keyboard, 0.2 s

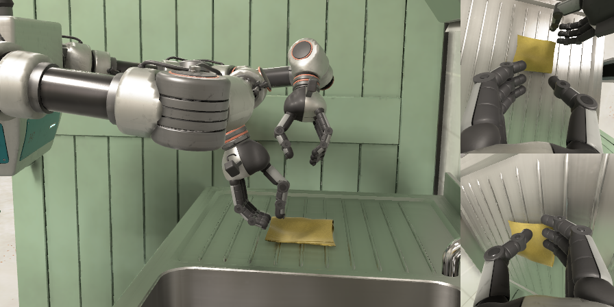R 79 319 1132, 44 89 -11, -87 45 18, 14, tips 0 -17 145, 23 15 147, 0 15 147, -23 16 147. L 153 227 1281, -10 82 -56, -100 -7 7, 35, tips 0 27 145, 23 -25 147, 0 -25 147, -23 -26 146. Base. Camera 380, 0 18 98, 100 -1 0

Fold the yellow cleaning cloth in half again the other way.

R> d5 r13 w10 i1 q4 j1
